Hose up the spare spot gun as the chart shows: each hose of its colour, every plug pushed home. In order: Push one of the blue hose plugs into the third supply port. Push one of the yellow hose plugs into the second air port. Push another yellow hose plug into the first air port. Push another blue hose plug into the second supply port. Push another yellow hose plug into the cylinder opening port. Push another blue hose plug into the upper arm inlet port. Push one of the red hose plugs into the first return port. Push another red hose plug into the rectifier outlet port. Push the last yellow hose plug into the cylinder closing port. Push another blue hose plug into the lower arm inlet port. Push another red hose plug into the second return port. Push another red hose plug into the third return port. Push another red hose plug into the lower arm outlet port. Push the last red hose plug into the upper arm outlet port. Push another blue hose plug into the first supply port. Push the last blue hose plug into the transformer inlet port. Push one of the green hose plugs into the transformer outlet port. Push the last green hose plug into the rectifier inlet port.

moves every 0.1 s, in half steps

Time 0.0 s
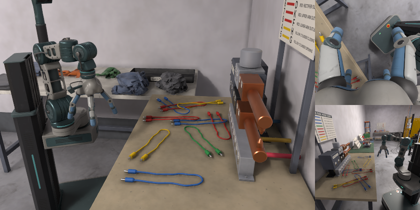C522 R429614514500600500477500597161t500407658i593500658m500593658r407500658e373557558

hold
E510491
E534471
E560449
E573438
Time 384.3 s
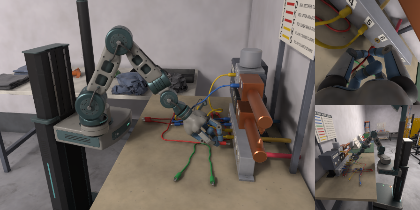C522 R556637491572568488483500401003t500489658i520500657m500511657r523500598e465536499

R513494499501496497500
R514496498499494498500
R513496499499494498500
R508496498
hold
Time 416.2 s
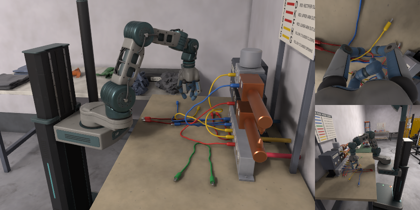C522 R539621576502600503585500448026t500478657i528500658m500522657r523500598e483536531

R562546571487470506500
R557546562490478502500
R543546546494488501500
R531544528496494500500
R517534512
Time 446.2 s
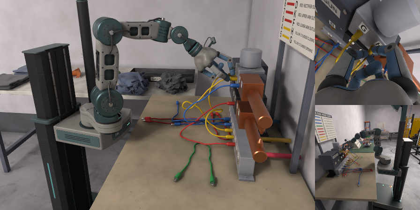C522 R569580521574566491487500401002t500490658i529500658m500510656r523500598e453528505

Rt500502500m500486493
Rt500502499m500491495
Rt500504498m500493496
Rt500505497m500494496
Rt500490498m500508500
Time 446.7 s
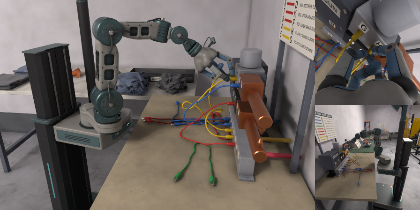C522 R569580521574566491487500401002t500489658i529500658m500509657r523500598e453528505

Rt500489499
hold
Rm500509501
hold
hold
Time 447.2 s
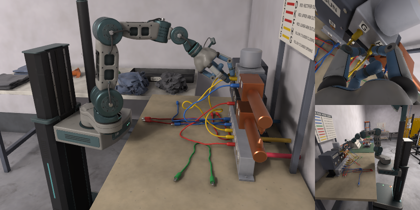C522 R569580520574566491487500401024t500478657i529500658m500521657r523500598e453528505

hold
hold
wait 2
R498498501498504501500
R497498504498508501500
R500498504
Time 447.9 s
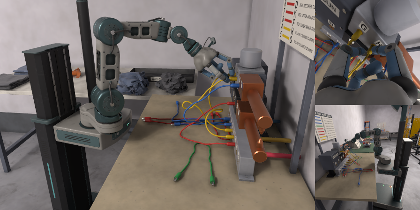C522 R569580521574567488484500401025t500478657i529500658m500522657r523500598e454528506

hold
R499500498500502500500
R499500498
hold
Rt500512500m500491499
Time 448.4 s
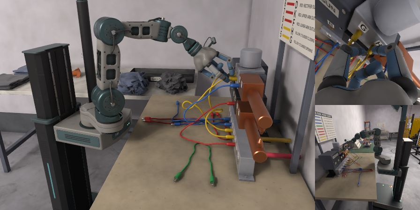C522 R569580521574567487483500401025t500478657i529500658m500522657r523500598e455528507

hold
Rm500491499
Rm500489497
Rm500489497
Rm500491497
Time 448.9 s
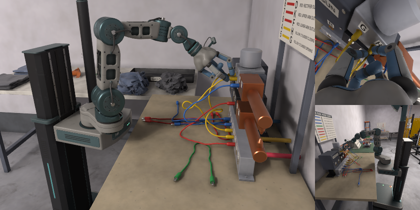C522 R569580521574567487483500401003t500489658i529500658m500511657r523500598e455528507

hold
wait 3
R506500499
R513500499
R521500497
R527500496t500503499m500493496
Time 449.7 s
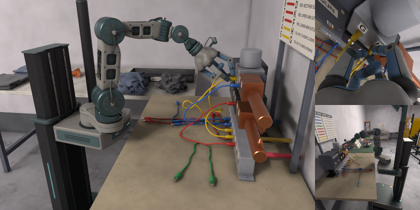C522 R570580521573567487483500401003t500488658i529500658m500510657r523500598e456529507

R531498495t500506498m500488493
R532498494t500508498m500484490
Rt500510497
R529502495t500512496
Rt500514494
Rt500514493m500484491
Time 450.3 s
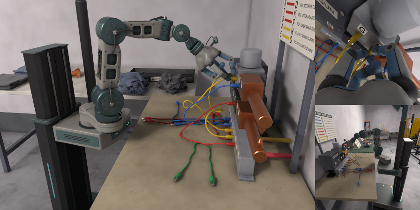C522 R570579521573568488484499401002t500489659i529500658m500510656r523500598e457529508

hold
R528502494
R523502494
R515504495
R505504496
R499504498
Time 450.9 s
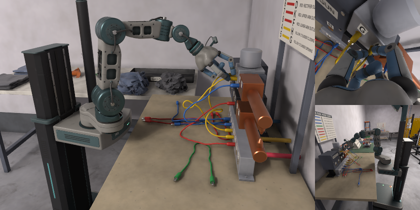C522 R570579521573567487483500401002t500490659i529500658m500511656r523500598e456529507

R495504498t500501498m500490496
R495502498t500501497m500488495
Rt500502496m500488495
R498502501t500506494m500486493
Rt500510494m500485491
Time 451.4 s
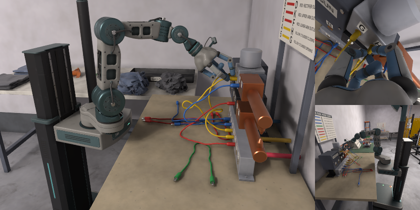C522 R569580520574566487483500401002t500486658i529500658m500507655r523500598e455528507

R497500504t500515493m500484489
Rt500506495m500502498
Rt500489497m500508500
Rt500489498
Rt500486501m500508501
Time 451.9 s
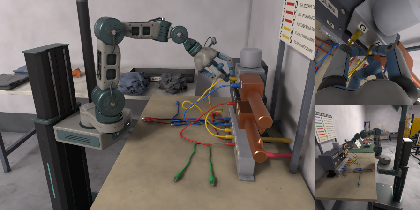C522 R569580521574566487483500401017t500477655i529500658m500512655r523500598e455528507

Rt500497502m500510502
Rt500501502
Rt500504501m500506502
hold
hold
hold
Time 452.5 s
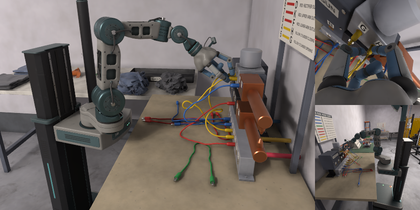C522 R569580521574567487483500401026t500478657i529500658m500522657r523500598e455528507

R492492502
R479484503
R465470510502498504500
R454462515502496508500
R453468531502486523500
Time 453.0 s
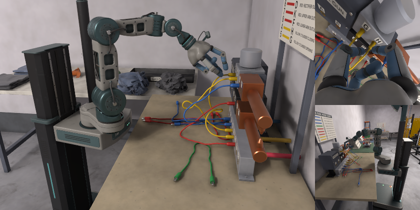C522 R561573524571570490486500401026t500478657i529500658m500522658r523500598e450528505

R457480549502476539500
R468500568500464557500
R474520582496454568500
R477540592494450567500e610520557
R474552596489448558500e607528560
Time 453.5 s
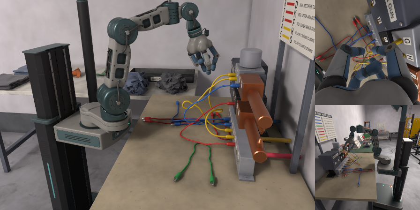C522 R551578544527596506523499403026t500478657i529500658m500522658r523500598e466530513

R470564598486446546500e586530557
R468570603487444535500e568540548
R469572598490446522500e548542537
R465568591494448511500e532536531
R464568598498446505500
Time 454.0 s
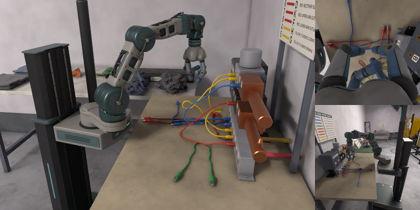C522 R542596570502600502567500426026t500478657i529500658m500522658r523500598e482539526

R463578601501446502500
R463580601502444499500
R463576601502444499500
R463576601502444499500
R463576601502444499500
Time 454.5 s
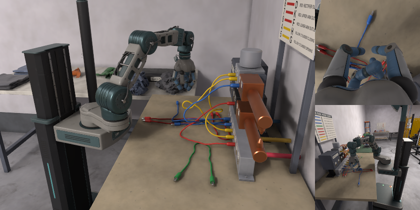C522 R532616597501600503595500468026t500478657i529500658m500522658r523500598e484545539

R467574590500450500500
R472572577501458502500e510540550
R481566553503472501500e507538534
R489560529502484499500e504522522
R495544513502492499500e504512514
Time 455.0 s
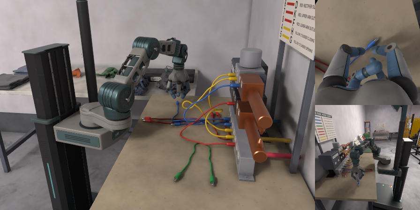C522 R527634612500600503600501497026t500478657i529500658m500522658r523500598e487553552

R500528504e502510504
R499512498
hold
R500502500
hold
hold
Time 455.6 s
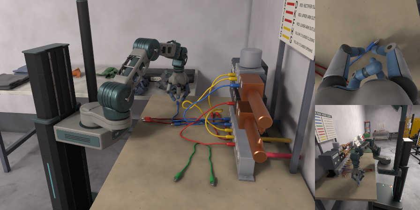C522 R527637612500600503600500497026t500478657i529500658m500522658r523500598e487555552

Rt500504500i510500500m500496500
hold
Ri510500500
Ri511500500
Ri508500500
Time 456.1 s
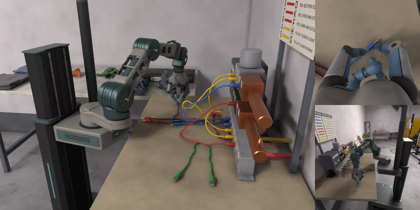C522 R527637612500600503600500497018t500482657i540500658m500518658r523500598e487555552

hold
hold
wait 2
R498504501
R498510501
R496518502
